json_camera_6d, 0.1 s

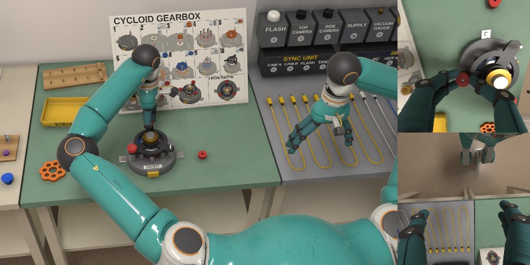R 299 27 1204, -4 69 72, -99 7 -12, 126, tips 0 -75 146, 12 74 147, -12 74 147. L -142 -31 1400, -4 67 74, 2 75 -67, 16, tips 0 17 145, 12 -16 147, -12 -16 146. Base. Camera 1081, 4 -69 -72
{"right": {"position": [0.299, 0.027, 1.204], "rotation": [0.132, 0.718, -0.683, -0.991, 0.070, -0.118], "gripper": 0.126, "thumb": [0.000, -0.075, 0.146], "index": [0.012, 0.074, 0.147], "middle": [-0.012, 0.074, 0.147]}, "left": {"position": [-0.142, -0.031, 1.400], "rotation": [0.999, 0.016, 0.043, 0.017, 0.746, -0.666], "gripper": 0.016, "thumb": [0.000, 0.017, 0.145], "index": [0.012, -0.016, 0.147], "middle": [-0.012, -0.016, 0.146]}, "base": [0.000, 0.000, 0.000]}

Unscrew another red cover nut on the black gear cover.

{"right": {"position": [0.300, 0.027, 1.205], "rotation": [0.132, 0.718, -0.683, -0.991, 0.070, -0.118], "gripper": 0.126, "thumb": [0.000, -0.075, 0.146], "index": [0.012, 0.074, 0.147], "middle": [-0.012, 0.074, 0.147]}, "left": {"position": [-0.141, -0.032, 1.399], "rotation": [0.888, -0.305, 0.345, 0.456, 0.677, -0.577], "gripper": 0.001, "thumb": [0.000, 0.001, 0.139], "index": [0.012, -0.003, 0.142], "middle": [-0.012, -0.004, 0.141]}, "base": [0.000, 0.000, 0.000]}
